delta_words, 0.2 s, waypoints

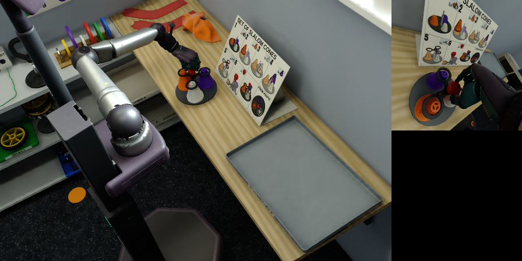R -222 1294 1460, 0 100 -1, 96 0 -27, 21, tips 12 22 124, 15 71 125, 7 45 63, -10 43 56, -22 41 51. Base. Camera 1434, -12 76 64, 99 16 0

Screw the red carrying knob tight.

R away 1 cw 7 close 15t506512498i501488497m500499500r500500500l501499501
